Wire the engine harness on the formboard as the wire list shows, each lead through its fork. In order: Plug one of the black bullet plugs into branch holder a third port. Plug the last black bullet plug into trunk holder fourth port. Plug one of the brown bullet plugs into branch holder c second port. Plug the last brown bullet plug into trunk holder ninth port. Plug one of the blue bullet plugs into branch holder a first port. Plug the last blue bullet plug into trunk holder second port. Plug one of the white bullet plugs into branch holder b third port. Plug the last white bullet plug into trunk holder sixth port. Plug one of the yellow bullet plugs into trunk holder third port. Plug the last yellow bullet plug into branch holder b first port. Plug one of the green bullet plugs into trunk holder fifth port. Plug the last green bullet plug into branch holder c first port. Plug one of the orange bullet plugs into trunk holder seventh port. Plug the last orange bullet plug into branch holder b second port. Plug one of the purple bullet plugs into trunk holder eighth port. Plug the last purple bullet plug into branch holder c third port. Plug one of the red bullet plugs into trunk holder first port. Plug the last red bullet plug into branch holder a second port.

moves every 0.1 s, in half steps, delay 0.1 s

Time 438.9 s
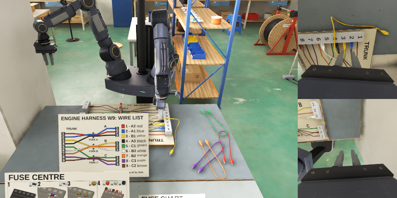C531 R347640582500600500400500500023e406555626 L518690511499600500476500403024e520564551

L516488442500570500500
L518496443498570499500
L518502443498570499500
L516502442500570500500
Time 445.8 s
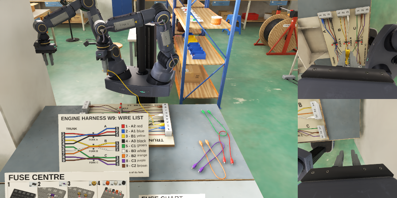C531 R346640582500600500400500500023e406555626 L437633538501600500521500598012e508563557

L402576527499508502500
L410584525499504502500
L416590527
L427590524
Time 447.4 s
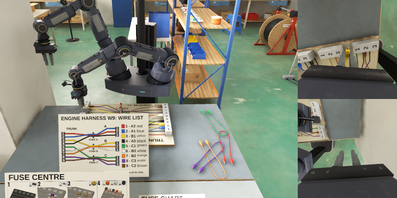C531 R347640582500600500400500500023e406555626 L396699549501600500526500597012e464604556

L532514451502484501500
L538500441500482500500
L540498438500482500500
L539498439500482500500
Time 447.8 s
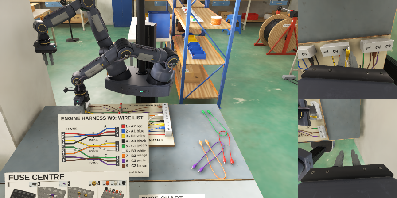C531 R347640582500600500400500500023e406555626 L401703539500600500515500599012e469603550

L536500440498480499500
L534506448498482499500
L525514462500488500500
L516526477500492500500
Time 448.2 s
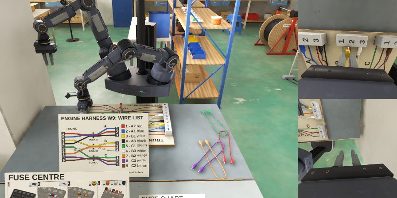C531 R347640582500600500400500500023e406555626 L408704527500600500502500600012e472603545

L508534491
L503530499
hold
hold
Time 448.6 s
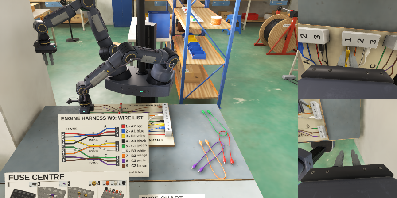C531 R346640582500600500400500500023e406555626 L409710525500600500500500600012e471607544

hold
hold
hold
L498496499
L492496498
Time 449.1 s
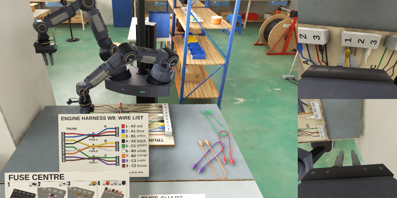C531 R347640582500600500400500500023e406555626 L409710525500600500500500600012e471607544

L489496498
L487498502
L485498502
L482498503
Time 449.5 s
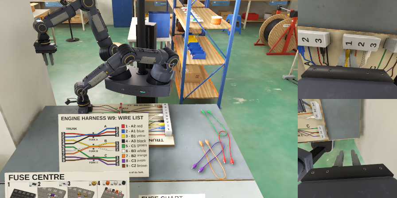C531 R347640582500600500400500499023e406555626 L407709524501600500500500600012e470609545

L477500503
L477500503
L482498503
hold
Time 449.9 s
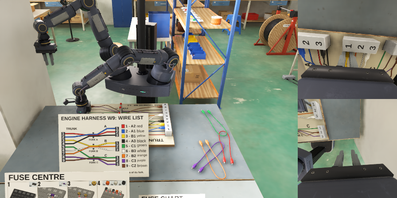C531 R347639582500600500400500499023e406555626 L406710524503600500500500600012e468612546

L489498503
L496498502
L499498502
L501498503
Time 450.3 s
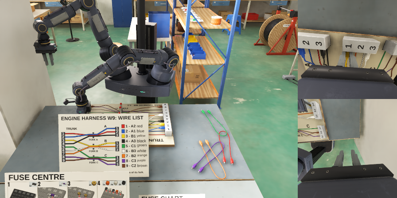C531 R347640582500600500400500500023e406555626 L406710524502600500500500600012e469611545

hold
hold
hold
L502498501500500500500
hold
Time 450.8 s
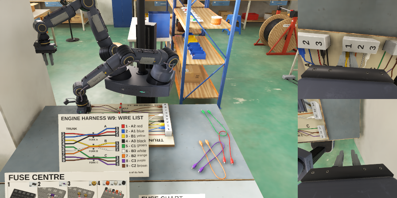C531 R346640582500600500400500500023e406555626 L406710524501600500500500600012e469610545

hold
hold
L503498502500500500514
L503498502500500500512
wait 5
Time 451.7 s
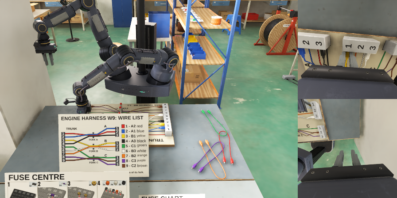C531 R347640582500600500400500500023e406555626 L406710524501600500499500600013e469610545

hold
hold
hold
L502488501501500503500
L502464501
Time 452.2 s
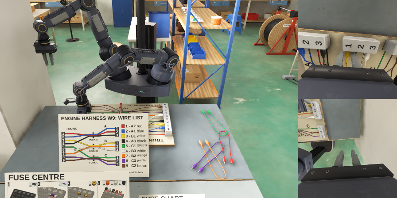C531 R347640582500600500400500500023e406555626 L406709524501600500500500600024e470610545

L508436502499498502500
L521414503500492500500
L544408505500482500500
L573426511500466500500
